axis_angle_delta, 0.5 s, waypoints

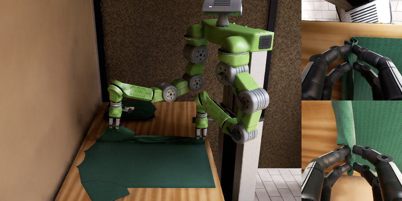R 576 -190 930, 7 -21 -98, 34 92 -17, 0, tips 19 -8 147, 18 7 146, -18 7 147, -18 -9 147. L 112 -34 857, -6 -16 -99, 33 93 -17, 0, tips 18 6 147, 18 -10 147, -18 -6 148, -18 9 147. Base. Camera 834 1408 1731, -27 -89 -37, -95 30 -3

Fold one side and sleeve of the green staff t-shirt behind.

right position: 0.0 0.0 0.0; thumb: 0.0 2.6 -1.5; index: 0.0 -3.4 -2.2; middle: 0.0 -3.5 -2.3; ring: 0.0 3.6 -2.3
left position: -1.3 -3.4 0.1; rotation: -0.79 0.61 -0.08 0.3; gripper: 0.1; thumb: 0.0 -2.6 -1.6; index: 0.0 3.7 -2.4; middle: 0.0 3.7 -2.5; ring: 0.0 -3.5 -2.3
base: 1.2 3.4 0.1
